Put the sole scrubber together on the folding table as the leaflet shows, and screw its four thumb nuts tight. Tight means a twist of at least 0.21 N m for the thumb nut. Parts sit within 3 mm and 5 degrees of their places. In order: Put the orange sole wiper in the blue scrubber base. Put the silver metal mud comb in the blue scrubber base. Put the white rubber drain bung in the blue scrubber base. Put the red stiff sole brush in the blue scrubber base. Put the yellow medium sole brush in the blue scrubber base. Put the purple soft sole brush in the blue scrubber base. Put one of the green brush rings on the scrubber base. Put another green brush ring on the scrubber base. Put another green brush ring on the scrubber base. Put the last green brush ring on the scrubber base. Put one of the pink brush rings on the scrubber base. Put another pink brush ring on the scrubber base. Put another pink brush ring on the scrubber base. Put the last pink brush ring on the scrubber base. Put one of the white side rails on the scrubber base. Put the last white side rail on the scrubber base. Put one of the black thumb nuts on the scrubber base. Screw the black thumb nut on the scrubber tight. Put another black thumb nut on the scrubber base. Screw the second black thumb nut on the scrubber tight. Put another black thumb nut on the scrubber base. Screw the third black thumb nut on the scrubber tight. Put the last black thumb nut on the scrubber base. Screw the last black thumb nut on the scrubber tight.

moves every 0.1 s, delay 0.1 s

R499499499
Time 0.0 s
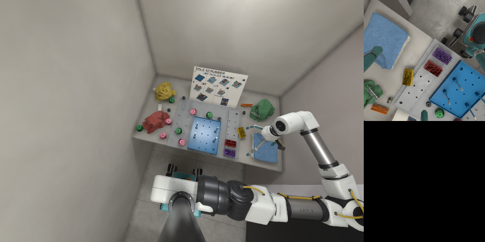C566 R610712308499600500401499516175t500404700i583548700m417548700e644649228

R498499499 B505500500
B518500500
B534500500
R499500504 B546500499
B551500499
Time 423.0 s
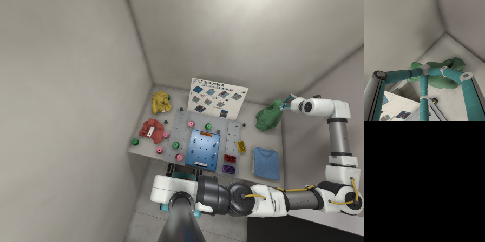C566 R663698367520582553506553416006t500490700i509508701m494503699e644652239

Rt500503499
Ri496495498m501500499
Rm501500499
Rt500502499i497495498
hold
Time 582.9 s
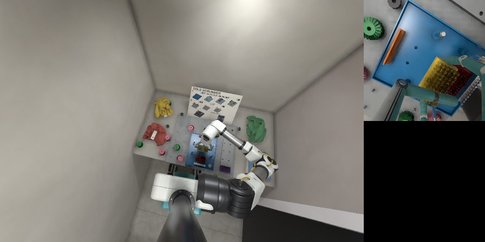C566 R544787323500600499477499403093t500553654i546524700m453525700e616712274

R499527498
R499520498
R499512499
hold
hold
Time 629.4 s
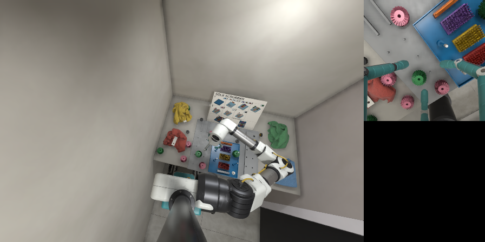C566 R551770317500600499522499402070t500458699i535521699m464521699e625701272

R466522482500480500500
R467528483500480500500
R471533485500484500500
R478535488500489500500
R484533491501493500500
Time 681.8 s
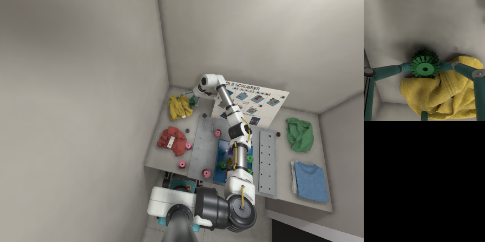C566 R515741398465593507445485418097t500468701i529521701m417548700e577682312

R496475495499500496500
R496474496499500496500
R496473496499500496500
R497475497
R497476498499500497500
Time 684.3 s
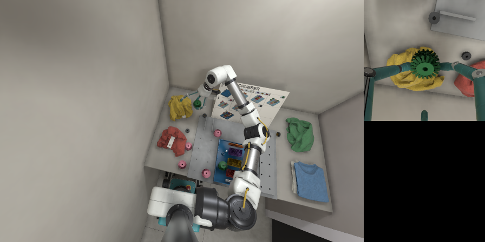C566 R523711374471596504449488415097t500468701i529521701m417548700e593673308

R524494452499491501500e538503473
R523494451499491501500e540497471
R523494451499491502500
R523494451499492502500
R523494452499492502500
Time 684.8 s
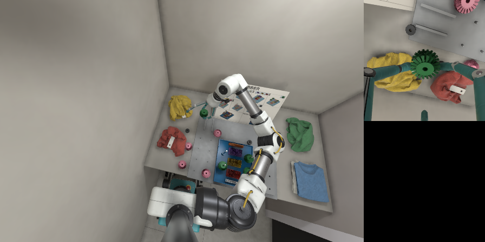C566 R534708353468595500461487409097t500468701i529521701m417548700e612675294

R523494453499492502500
R523495453499492501500
R524495452499492501500
R525495452499492501500
R525495452499491502500
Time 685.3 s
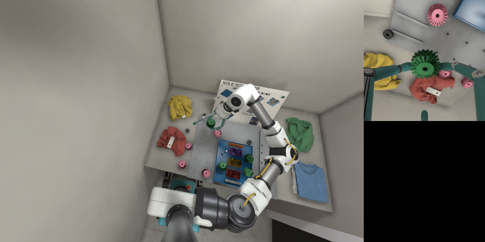C566 R543707336467594497470486406097t500468701i529521701m417548700e621675283

R524495453499491502500
R524496453499492502500
R524497452499493501500
R524501452499495501500
R524505452
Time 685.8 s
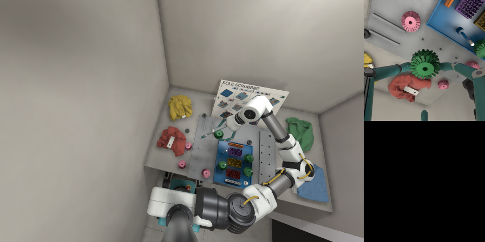C566 R554706315465593492482485403097t500468701i529521701m417548700e634673262

R522508456
R520508461
R516507468
R514506474
R510505480
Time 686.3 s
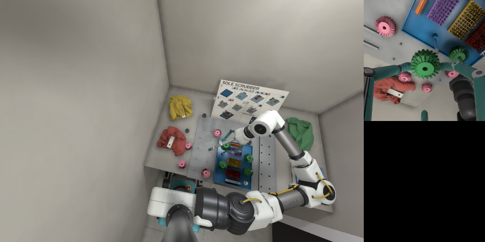C566 R561709301464593492483485403097t500468701i529521701m417548700e640669244

R507503484
hold
hold
hold
R499499499
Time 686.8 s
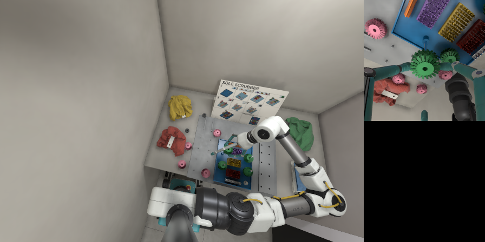C566 R564710296464593491483484403097t500468701i529521701m417548700e642665235

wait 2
R498500499500500499500
R498501500
R498503500
R499505501500500498500
R499506500
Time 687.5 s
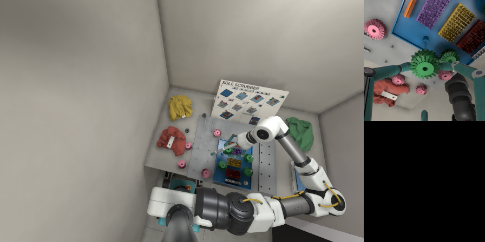C566 R564711296465593491483484403097t500468701i529521701m417548700e642665236

R498507499
R498507499
R498507499
hold
hold
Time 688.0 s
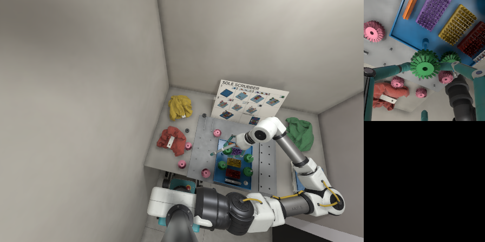C566 R564715296466594491482485403097t500468701i529521701m417548700e642666236

hold
hold
R499503499
R499507499
R498513499
R498517500
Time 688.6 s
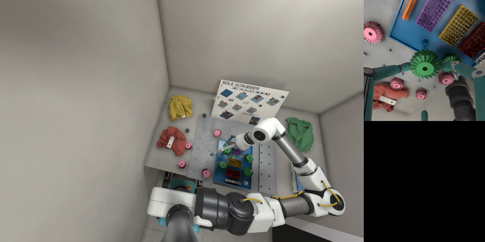C566 R564717296466594491482485403097t500468701i529520701m417548700e642666235

R498521500
R499523500
R499522499
R499520499
R499517499
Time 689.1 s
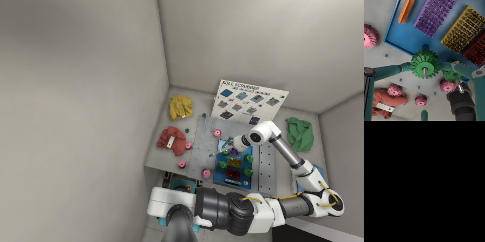C566 R564726296466594491482484403097t500468701i529520701m417548700e641667234

R498514500
R499510500
R499507500
hold
hold
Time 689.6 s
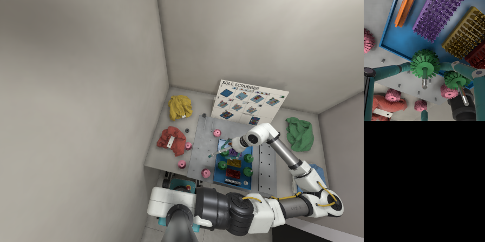C566 R564731297466594491482484403097t500468701i529520701m417548700e641668233

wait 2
Rt500503499i498495499m505497500
Rm510494500
Rm510494500
Ri498496499m509494500
Rt500503499m509494500
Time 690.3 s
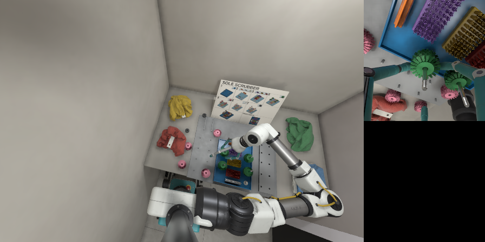C566 R564731297466594491482485403089t500467701i530521701m427542700e641668233

Ri498496499m509495500
Ri499496499m509495500
Rt500502500m510495500
Rt500487500i507504500m508495500
R499499499t500486500i512507500m516491501
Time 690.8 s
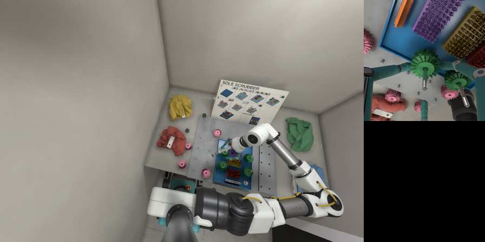C566 R564731297466594491482485403079t500465700i532521700m443533700e641668233

Rt500486500i513509500m516491500
Ri504502500m514492500
Rt500500499i498497499m508495499
Rt500503499i496495499
Ri497496499
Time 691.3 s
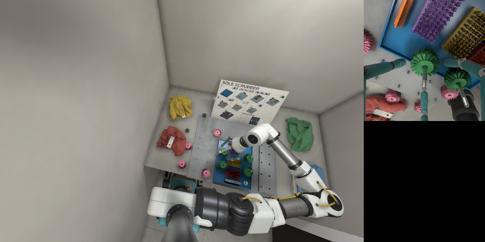C566 R564731297466594491482485403081t500453700i541525700m461523700e641668233

hold
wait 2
R499490500
R499481500
R499468500
R498459500
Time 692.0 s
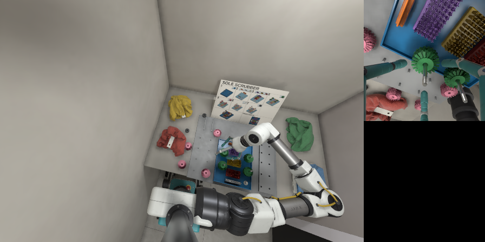C566 R564728297466594491482485403077t500455699i539523699m461522699e641668233

R498452503501498499500
R497450508501496498500
R496461521503492495500e493507541
R495477533504488491500
R494491543505485489500e483511561
